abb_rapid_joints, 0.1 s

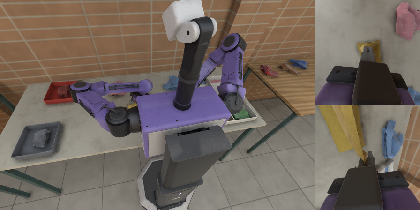R joints 130 22 27 139 -124 -61 60, 423 -157 879, 58 -2 -81, 81 -2 58, 6. L joints 86 43 79 129 -67 -137 -154, 402 187 912, 26 45 -86, 92 -39 8, 2. Torso joints 755. Base. Camera -283 189 1667, 63 -17 -76, -23 -97 3
T_ROB_R: MoveAbsJ [129.8,22.2,27.2,138.8,-124.4,-60.8,60.5], vmax, fine, tool0;
T_ROB_R: g_MoveTo 6.0;
T_ROB_L: MoveAbsJ [85.8,42.8,78.9,128.6,-66.8,-136.8,-154.3], vmax, fine, tool0;
T_ROB_L: g_MoveTo 2.0;
Set_torso [755.3];
Set_base [0.0,0.0,0.0];

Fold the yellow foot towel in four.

T_ROB_R: MoveAbsJ [141.0,22.4,27.0,138.7,-109.9,-48.1,43.7], vmax, fine, tool0;
T_ROB_R: g_MoveTo 4.4;
T_ROB_L: MoveAbsJ [90.0,45.6,83.1,128.6,-60.5,-134.1,-154.4], vmax, fine, tool0;
T_ROB_L: g_MoveTo 5.3;
